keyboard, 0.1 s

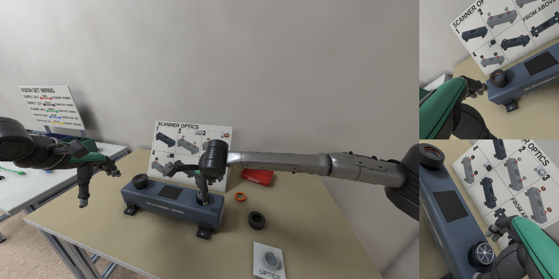R -28 356 360, 0 100 0, -24 0 97, 65, tips 15 7 124, 24 86 125, 6 86 125, -10 40 66, -21 39 60. L -315 282 316, 0 100 0, -10 0 -100, 96, tips 15 12 123, 21 -106 124, 4 -106 125, -13 -107 122, -28 -104 102. Base. Camera 475, -1 40 92, 100 1 0

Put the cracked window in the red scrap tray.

R> x3 thumb 0 3 0 index 0 -2 0 middle 0 -3 0
